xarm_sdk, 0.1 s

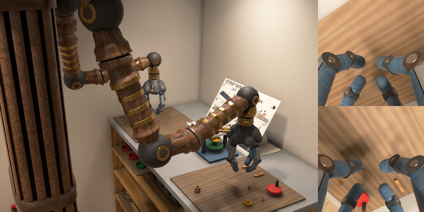R 603 -289 109, 1 1 -100, 98 20 1, 46, tips 0 -33 179, 33 0 179, 0 33 179, -33 0 179. L 551 392 108, 0 0 -100, -97 -25 0, 33, tips 0 26 178, 27 0 179, 0 -26 178, -27 0 179. Base. Camera -222 -1219 826, 41 83 -36, 89 -45 -1
right.set_servo_cartesian([602.9, -288.5, 109.1, 179.5, -0.3, 101.6])
right.set_gripper_position(201)
right.move_thumb(0.0, -32.9, 178.8)
right.move_index(32.8, 0.4, 178.8)
right.move_middle(0.4, 32.9, 178.7)
right.move_ring(-32.7, -0.3, 178.7)
left.set_servo_cartesian([550.6, 391.7, 108.1, 179.9, -0.1, -75.5])
left.set_gripper_position(144)
left.move_thumb(0.0, 26.4, 178.4)
left.move_index(26.9, 0.1, 179.1)
left.move_middle(0.3, -26.4, 178.5)
left.move_ring(-26.8, -0.2, 178.7)
base.move(0.0, 0.0, 0.0)

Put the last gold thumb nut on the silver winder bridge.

right.set_servo_cartesian([581.1, -334.1, 99.6, 180.1, 0.2, 109.1])
right.set_gripper_position(202)
right.move_thumb(0.0, -33.0, 178.8)
right.move_index(33.0, 0.4, 178.8)
right.move_middle(0.4, 33.0, 178.6)
right.move_ring(-32.3, -0.2, 178.7)
left.set_servo_cartesian([550.6, 391.9, 107.9, 179.9, 0.0, -75.5])
left.move_thumb(0.0, 26.3, 178.4)
left.move_index(27.3, 0.1, 179.6)
left.move_middle(0.4, -26.3, 178.4)
left.move_ring(-26.2, -0.1, 178.6)
base.move(0.1, 0.1, 0.0)
